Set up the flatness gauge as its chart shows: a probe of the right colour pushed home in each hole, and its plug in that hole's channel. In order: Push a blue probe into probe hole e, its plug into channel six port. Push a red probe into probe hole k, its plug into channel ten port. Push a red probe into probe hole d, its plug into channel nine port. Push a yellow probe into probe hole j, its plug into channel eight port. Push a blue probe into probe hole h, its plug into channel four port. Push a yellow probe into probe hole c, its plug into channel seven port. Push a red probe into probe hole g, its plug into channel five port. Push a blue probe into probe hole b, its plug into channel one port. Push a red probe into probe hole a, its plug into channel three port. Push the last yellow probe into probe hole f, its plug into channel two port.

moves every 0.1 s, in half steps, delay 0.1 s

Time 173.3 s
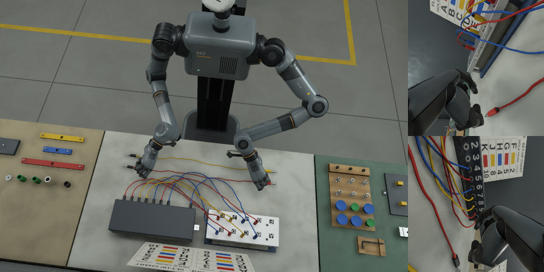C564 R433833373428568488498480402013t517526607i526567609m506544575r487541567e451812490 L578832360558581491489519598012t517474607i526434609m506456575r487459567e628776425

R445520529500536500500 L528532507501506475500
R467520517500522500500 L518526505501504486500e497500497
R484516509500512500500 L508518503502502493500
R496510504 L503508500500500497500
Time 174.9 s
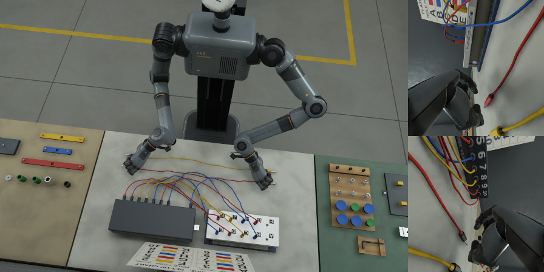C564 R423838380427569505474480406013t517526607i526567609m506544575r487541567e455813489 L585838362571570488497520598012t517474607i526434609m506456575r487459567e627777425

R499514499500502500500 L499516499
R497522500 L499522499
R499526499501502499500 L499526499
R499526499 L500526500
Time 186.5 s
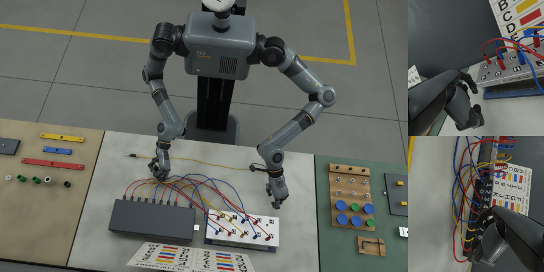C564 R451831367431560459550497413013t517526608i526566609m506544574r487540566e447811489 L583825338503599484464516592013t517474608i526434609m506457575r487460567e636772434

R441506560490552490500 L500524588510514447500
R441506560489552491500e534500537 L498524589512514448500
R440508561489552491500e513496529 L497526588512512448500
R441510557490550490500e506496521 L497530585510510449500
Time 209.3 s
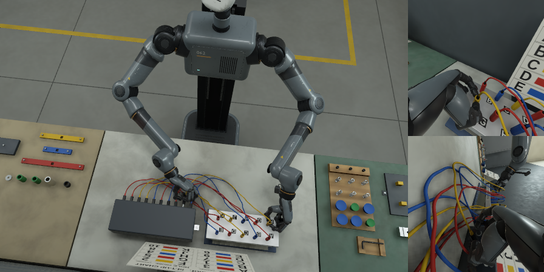C564 R487838336493569428596485477015t517525607i526569608m506544575r487540567e422786448 L576819310437571469444486581002t517468608i525444609m506455564r486457557e626782429

R501464507t500501501i500499500
R502464511t500502500i500497499
R501472510i500497499
R501486507
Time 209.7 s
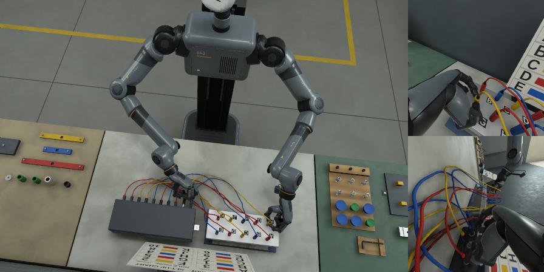C564 R487831337493569428596485477016t517524608i526569610m506544575r487540567e419784449 L576819309437571469444486581002t517468608i525444609m506455564r486457557e626782429

Rt500501500
R500500500
hold
hold
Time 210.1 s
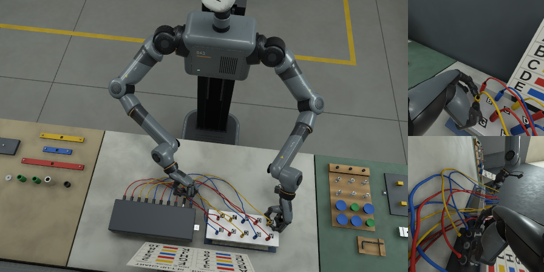C564 R487829338493569428596485477013t517526608i526567609m506544575r487540567e419784449 L576819309437571469444486581002t517468608i525444609m506455564r486457557e626782429

Rt500498503i500504506
Rt499487512i501515514
Rt499474515i502529515
Rt500469512i502530509
Rt501473503i502523501
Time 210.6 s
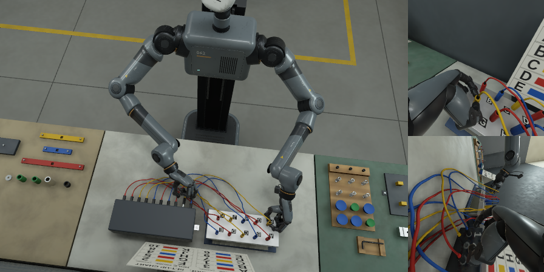C564 R487829338493569428596485477032t516515619i527583623m506544575r487540567e419784449 L576819309437571469444486581002t517468608i525444609m506455564r486457557e626782429

hold
hold
hold
hold
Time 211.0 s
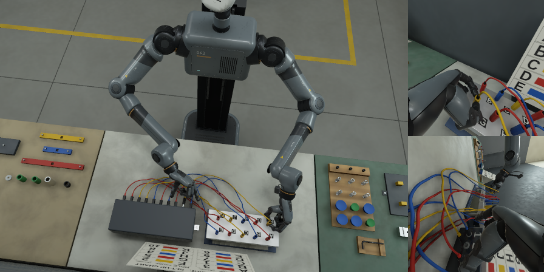C564 R487829338493569428596485477070t517489622i529605624m506544575r487540567e419784449 L576819309437571469444486581002t517468608i525444609m506455564r486457557e626782429

Rt500499500
hold
hold
Ri500499500
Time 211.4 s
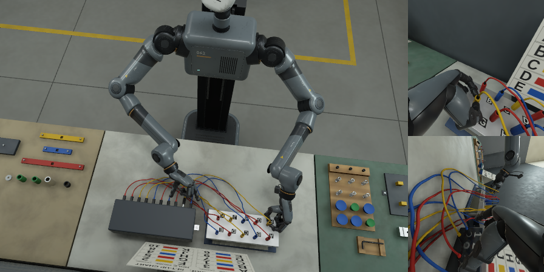C564 R487829338493569428596485477071t517487622i529605624m506544575r487540567e419784449 L576819309437571469444486581002t517468608i525444609m506455564r486457557e626782429

Rt500506502i500494502 L501504499t502493497i499507496r500501501
Rt500511502i499489501 L502508496t502489496i499510494
Rt500511502i499485501 L500510497t502488495i499511493
Rt500512500 L500512500t502486494i499513491m500500499r500500499
Rt499510499i499491499 L500514500t503484493i499515490
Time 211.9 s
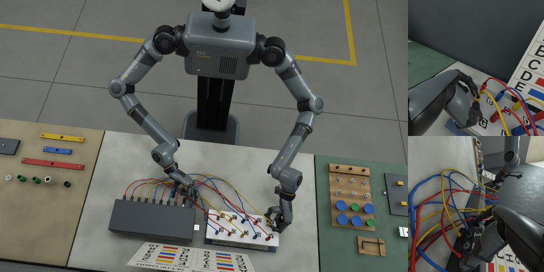C564 R487829338493569428596485477056t517497624i528594626m506544575r487540567e419784449 L577820309436571469444486582002t517468607i525444609m506455564r487458558e626782429

Rt499509500i499489500 L499514499t504482491i499517488r500499499
Rt500511500i499488500 L499508499t504480490i499519487
Rt500512500i499488500 L500508500t504478488i498520485
Ri499488500
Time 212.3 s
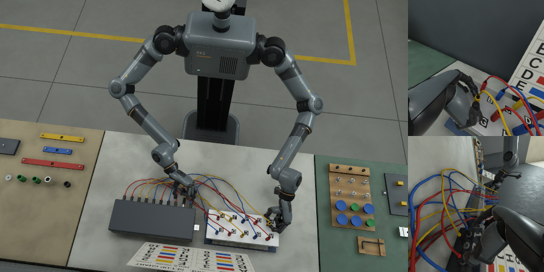C564 R487829338493569428596485477040t517507624i527583625m506544575r487540567e419784449 L576821309437571469444486582002t517468607i525444609m506455564r486457556e626783429

Rt500508500i499489500 L500510500501500501500
Rt500507500i499495500
Rt500508500i500496500
Rt500501499i499495499
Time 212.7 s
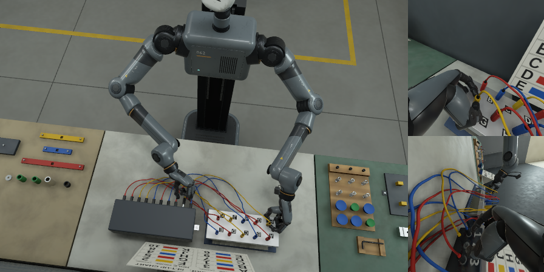C564 R487829339493569428596485477022t517518624i525568625m506544575r487540567e419784449 L576821309436570469444486582002t517468607i525444609m506455564r486457556e625783429

Rt501512497i499483495m500500498r500500498
Rt500503500i500499500m500499500r500501500
Rt501508499i500495499m500500499r500500499
R500502497t501515496i499490496m500500497r500500498
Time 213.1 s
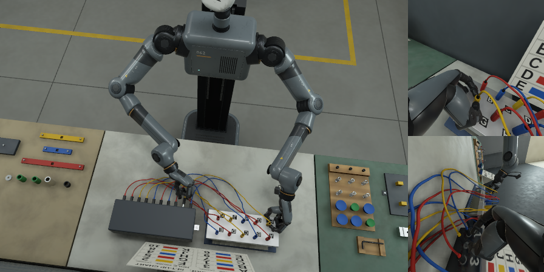C564 R487829339493569428596485477005t517528622i524557622m506544574r487540566e419784449 L576821309436570469444485582002t517468607i525444609m506455564r486457556e625783429

Rt500499501i501505501m500500501r500500501
Rt499495502
Rr500500502
hold
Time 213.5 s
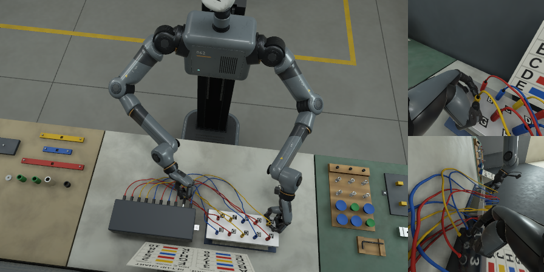C564 R487829338493569428596485477004t517531623i525561624m506543574r487540566e419784449 L576821309436570469444485582002t517468607i525444609m506455564r486457556e625783429

hold
L499512499
L499514499
L500518500
